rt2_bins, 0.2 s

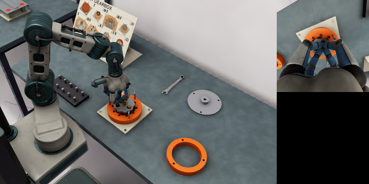R 376 -55 965, 0 0 -100, 91 41 0, 8, tips 0 -13 157, 14 0 157, 0 14 158, -14 0 158. Base. Camera -242 -740 1966, 52 46 -72, 67 -74 0

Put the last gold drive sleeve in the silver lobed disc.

0 129 128 126 128 128 128 255 128 128 128 128 128 128 128 128 128 128 128 128 128 128 128
